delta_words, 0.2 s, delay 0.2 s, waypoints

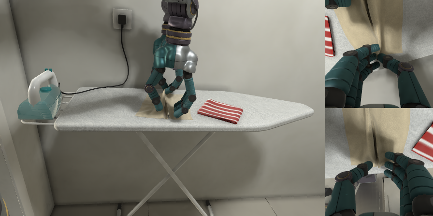R 49 337 722, -4 100 0, 100 4 -5, 41, tips 0 -37 232, 37 33 235, 0 33 235, -37 32 234. L 48 333 931, 2 100 -1, -96 2 29, 0, tips 0 9 229, 37 -8 233, 0 -18 236, -37 -8 233. Camera 1262, 3 43 90, 100 -7 0

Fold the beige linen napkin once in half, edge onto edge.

R left 3 up 1 away 1 cw 1 tipleft 2 close 1t500501500i500500500m500500500r500500500 L down 1 away 1 open 1t500495498i500501500m500510496r500500500
